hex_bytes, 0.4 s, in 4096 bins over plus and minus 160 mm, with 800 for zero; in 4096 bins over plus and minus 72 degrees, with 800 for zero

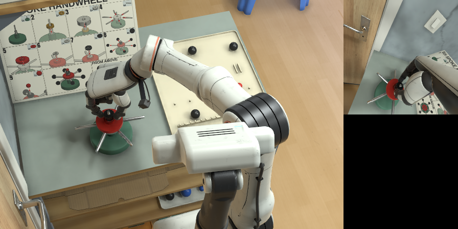R -138 1299 843, 0 100 -1, -99 0 13, 13, tips 21 43 176, 22 90 178, 9 64 90, -15 61 80, -31 59 73. Base. Camera 2333, 3 84 54, 100 -3 0

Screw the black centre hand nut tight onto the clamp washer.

7F980C7F680180489DFFF8047DB80C80081B80E8008008008008008008057FF7F3800800800
